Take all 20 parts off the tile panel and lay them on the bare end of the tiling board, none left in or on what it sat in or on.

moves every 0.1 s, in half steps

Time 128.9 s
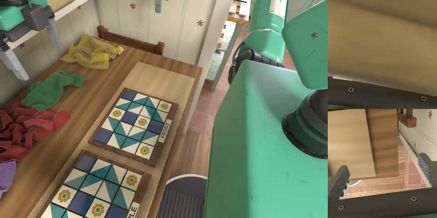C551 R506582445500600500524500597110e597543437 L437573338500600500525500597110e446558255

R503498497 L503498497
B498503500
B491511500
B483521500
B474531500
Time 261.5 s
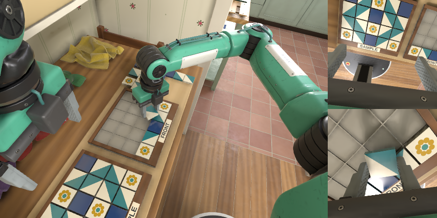C551 R499635353500600500580500560045e586582394 L463573285500600500525500597110e471558201

R544498593500552500500
R542498591500552500500
R545496591503552500500
R545496591503552500500
R544498590501552499500
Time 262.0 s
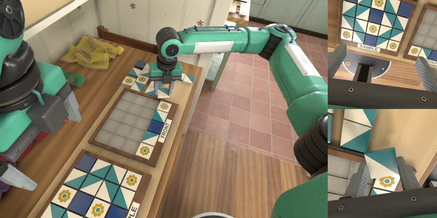C551 R512635381500600500599500511045e605581394 L463573285500600500525500597110e471558201

R542500591500552500500
R539504583500548500500
R535508570503540500500
R525516549503528500500
R515522528503516500500
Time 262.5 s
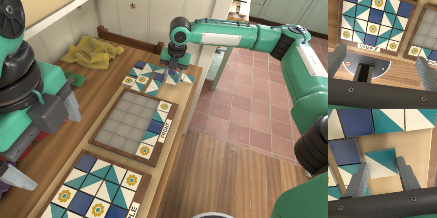C551 R521638402500600499596500471045e614581393 L463573285500600500525500597110e471558201

R509526514500508500500
R504524504
R504518501
R504512504
hold
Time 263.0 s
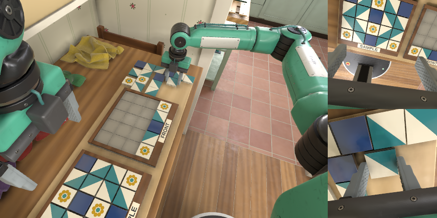C551 R522644405500600499595500468045e615581393 L462573285500600500525500597110e471558201

R503500500
R501500499
hold
R501500499501500499514
R501500499501500499512
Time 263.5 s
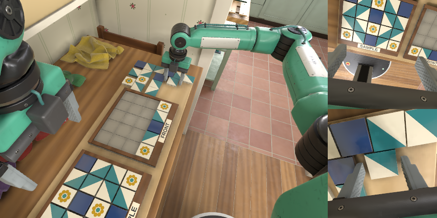C551 R522644405500600500595500468059e615581393 L462573285500600500525500597110e471558201

R500498497500500500500
hold
R501494499
R501482499
R501470496
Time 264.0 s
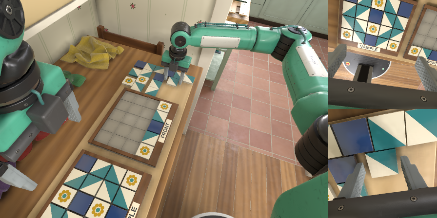C551 R522642405500600500595500468057e615581393 L462573285500600500525500597110e471558201

R497460486
R493458473
R487468451
R482482430
R476490413
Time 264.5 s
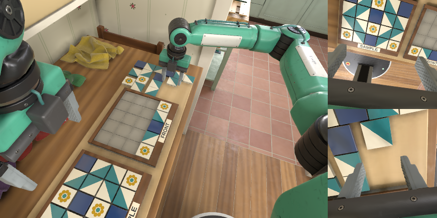C551 R520635396500600500595500468057e613581393 L462573285500600500525500597110e471558201

R473496404
R472498397e455500506 Le501502504
R472498397e449498506
R470494399e442500505
R472498397e435502504
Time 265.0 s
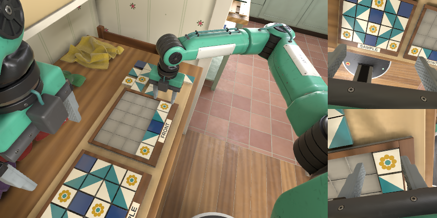C551 R511635367500600500595500468057e602581395 L462573285500600500525500597110e471558201

R472498397
R472498397
R472498397
R472498397
R473498399
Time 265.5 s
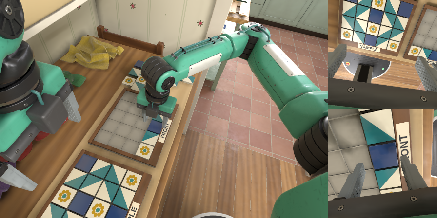C551 R503635340500600500595500468057e581582394 L462573285500600500525501597110e471558201

R472498400e408500480 Le501498504
R475502408e415498479
R478506420
R485512444
R492514465
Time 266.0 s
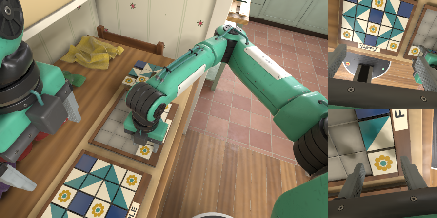C551 R497637320500600500595500468057e561583389 L462573285500600500525500597110e471558201

R498508484
R501502493
hold
hold
R499512499
R499524499
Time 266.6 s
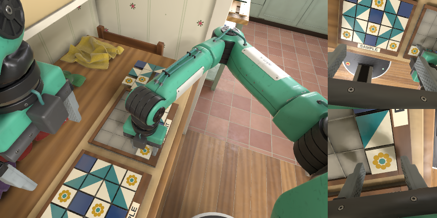C551 R497639318500600500595500468057e559584388 L463573285500600500525500597110e471558201

R501518499
hold
hold
R503500497501500499485
hold
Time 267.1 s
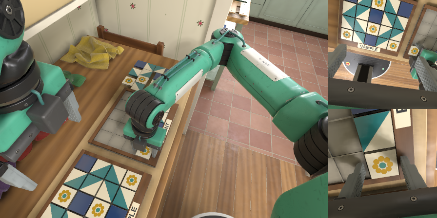C551 R497642318501600500595499468047e559585388 L463573285500600500525500597110e471558201

hold
hold
R499496499
R499486499501500501495
R500476500
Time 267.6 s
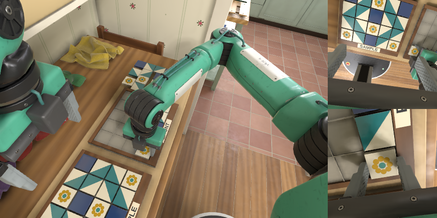C551 R496640319500600500595500468045e559585388 L462573285500600500525500597110e471558201

R504470507
R509470520
R515478542
R521488565
R527494582
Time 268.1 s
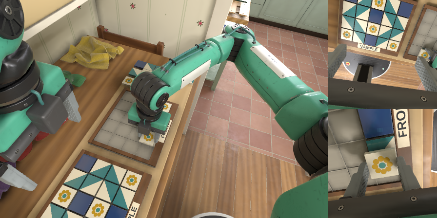C551 R500635330500600500595500468045e568583391 L462573285500600500525500597110e471558201

R530496590e585492521
R530498596500500500500e585492516
R530498596e581494512
R530498596
R530496596
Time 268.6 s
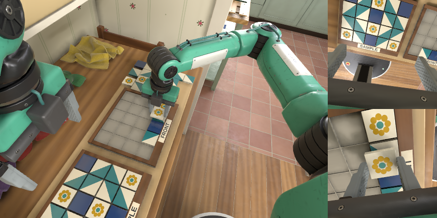C551 R507635353500600500595500468045e590581395 L463573285500600500525500597110e471558201

R531496597
R530498596
R530498596
R528498594
R527504584
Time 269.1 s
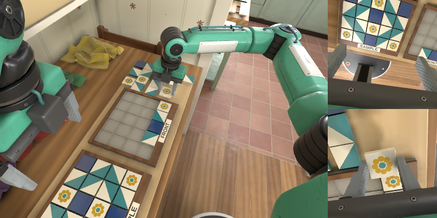C551 R515635382500600500595500468045e607581394 L463573285500600500525500597110e471558201

R524510573
R518518551
R510522530
R507524513
R504524504
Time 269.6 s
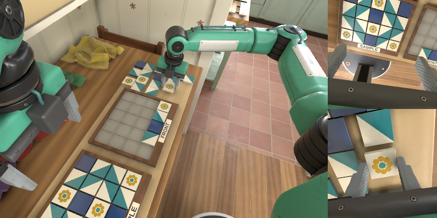C551 R518641393501600500595499468045e611581393 L462573285500600500525500597110e471558201

R503520503
R503512503
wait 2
R501498499
hold
R501498499500500500514
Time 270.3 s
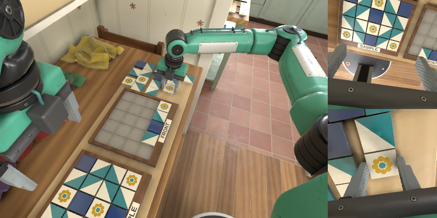C551 R518644394501600500595500468045e612581393 L462573285500600500525500597110e471558201

R501498499500500500512
hold
hold
R501496496
R500484497
R500470497
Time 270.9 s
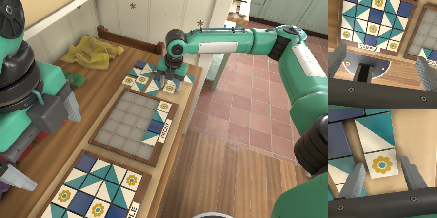C551 R518643394501600500595499468057e612581393 L462573285500600500525500597110e471558201

R498460487
R494456475
R488466452
R482482432
R478492414
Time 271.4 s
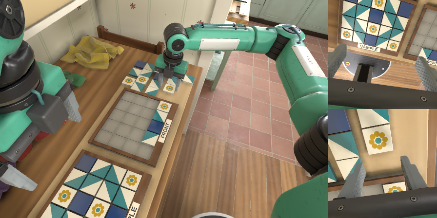C551 R516635385500600500595500468057e609581394 L463573285500600500525500597110e471558201

R475496406e455500506
R475498400e446498504 Le501498501
R473498399e441500504
R473498399e434502502
R475498400
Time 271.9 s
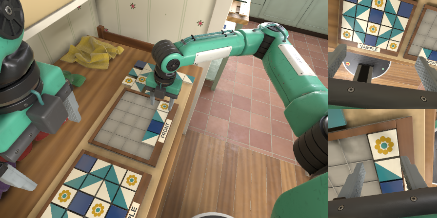C551 R509635361500600500595500468057e594581395 L462573285500600500525500597110e471557201

R475498400
R475498403
R476502410
R479506421
R487512445
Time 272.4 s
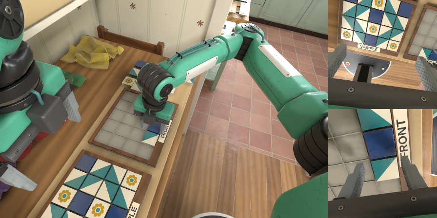C551 R502636335501600500595500468057e574583392 L462573285500600500525500597110e471557201

R494514466
R498510484
R500502494
hold
hold
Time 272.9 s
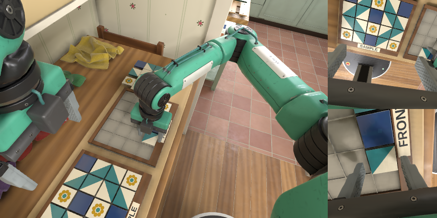C551 R500638330500600500595500468057e571584392 L463573285500600500525500597110e471557201

R501510499
R501522499
R501518499e496500499
hold
hold
